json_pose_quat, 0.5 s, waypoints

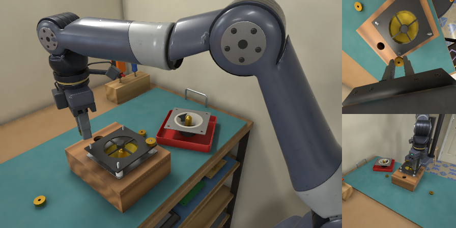R 560 241 163, 0 0 -100, -98 18 0, 24. Camera 67 421 511, 62 -58 -53, -68 -73 0
{"arm": {"position": [0.560, 0.241, 0.163], "rotation": [0.002, 0.639, -0.770, 0.000], "gripper": 0.024}}

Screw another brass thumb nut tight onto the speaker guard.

{"arm": {"position": [0.556, 0.237, 0.144], "rotation": [0.001, 0.638, -0.770, 0.000], "gripper": 0.001}}
